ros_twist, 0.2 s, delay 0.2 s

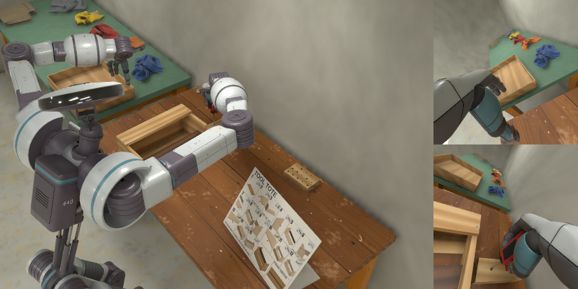R 881 175 212, 4 3 -100, 57 82 5, 31, tips -3 32 148, 31 77 153, 7 90 155. L 679 591 309, 0 1 -100, -16 -99 -1, 103, tips 22 3 153, 30 -120 154, 6 -120 154. Base. Camera -428 -1016 1500, 57 50 -66, 65 -76 -1

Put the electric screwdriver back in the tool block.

right_twist: {linear: {x: 0.000, y: 0.000, z: 0.000}, angular: {x: 0.00, y: 0.00, z: 0.00}}
right_gripper: {position: 0.016}
right_thumb: {thumb_x: 0.000, thumb_y: 0.000, thumb_z: 0.000}
right_index: {index_x: 0.000, index_y: 0.000, index_z: 0.000}
right_middle: {middle_x: 0.000, middle_y: 0.000, middle_z: 0.000}
left_twist: {linear: {x: 0.000, y: 0.000, z: 0.000}, angular: {x: 0.00, y: 0.00, z: 0.00}}
left_gripper: {position: 0.103}
left_thumb: {thumb_x: 0.000, thumb_y: 0.000, thumb_z: 0.000}
left_index: {index_x: 0.000, index_y: 0.000, index_z: 0.000}
left_middle: {middle_x: 0.000, middle_y: 0.000, middle_z: 0.000}
cmd_vel: {linear: {x: 0.000, y: 0.000}, angular: {z: 0.00}}
